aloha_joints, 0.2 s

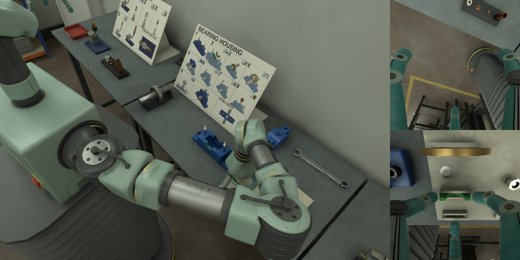R joints 102 78 -116 123 -120 95 -33, 336 -395 28, -9 2 -100, -66 -75 5, 64, tips 0 -40 146, 35 20 147, -34 20 146. L joints 155 70 -133 80 -134 148 -104, 379 554 325, 0 0 -100, 65 -76 0, 142, tips 0 82 147, 71 -41 147, -71 -41 147. Torso joints 354. Base. Camera -93 -565 792, 52 41 -75, 62 -78 0
[2.708, 1.218, -2.316, 1.405, -2.342, 2.584, -1.810, 1.00, 0.000, 0.082, 0.147, 0.071, -0.041, 0.147, -0.071, -0.041, 0.147, 1.787, 1.364, -2.031, 2.148, -2.098, 1.661, -0.575, 0.45, 0.000, -0.040, 0.146, 0.035, 0.020, 0.147, -0.034, 0.020, 0.146, 0.354, 0.000, 0.000, 0.000]

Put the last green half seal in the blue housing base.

[2.708, 1.218, -2.316, 1.405, -2.342, 2.584, -1.810, 1.00, 0.000, 0.082, 0.147, 0.071, -0.041, 0.147, -0.071, -0.041, 0.147, 1.787, 1.364, -2.031, 2.148, -2.098, 1.661, -0.575, 0.32, 0.000, -0.029, 0.146, 0.024, 0.014, 0.146, -0.024, 0.014, 0.146, 0.354, 0.000, 0.000, 0.000]
